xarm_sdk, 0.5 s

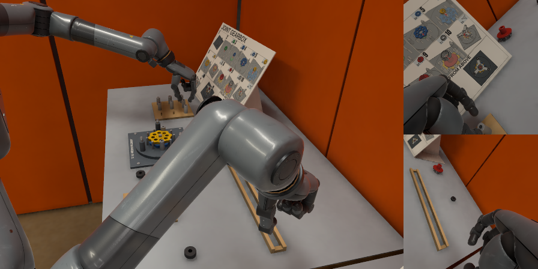R 479 -441 162, 0 0 -100, 96 28 0, 15, tips 17 24 108, 26 68 109, 6 44 75, -13 40 67. L 666 233 70, 0 0 -100, -88 47 0, 9, tips 17 -29 124, 25 -64 125, 6 -44 75, -13 -41 67. Base. Camera 170 -708 559, 44 73 -52, 86 -51 0
right.set_servo_cartesian([479.1, -441.2, 161.8, -179.9, 0.2, 106.0])
right.set_gripper_position(132)
right.move_thumb(16.9, 24.4, 107.6)
right.move_index(25.8, 67.6, 109.3)
right.move_middle(5.6, 44.0, 74.6)
right.move_ring(-13.1, 40.2, 66.5)
left.set_servo_cartesian([666.0, 232.6, 70.0, 179.8, -0.3, -117.8])
left.set_gripper_position(76)
left.move_thumb(17.2, -28.7, 123.5)
left.move_index(25.1, -64.1, 125.0)
left.move_middle(5.6, -43.6, 74.9)
left.move_ring(-13.1, -40.6, 67.0)
base.move(0.0, 0.0, 0.0)

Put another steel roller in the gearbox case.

right.set_servo_cartesian([478.7, -441.2, 162.2, -179.9, 0.2, 106.0])
right.set_gripper_position(133)
right.move_index(25.4, 67.0, 109.3)
right.move_middle(5.6, 44.2, 74.0)
right.move_ring(-13.3, 40.2, 66.7)
left.set_servo_cartesian([669.3, 236.7, 61.0, 180.0, 0.1, -117.9])
left.set_gripper_position(77)
left.move_thumb(17.1, -28.8, 123.5)
left.move_index(24.7, -63.5, 125.0)
left.move_middle(5.6, -43.7, 74.4)
left.move_ring(-13.2, -40.7, 66.4)
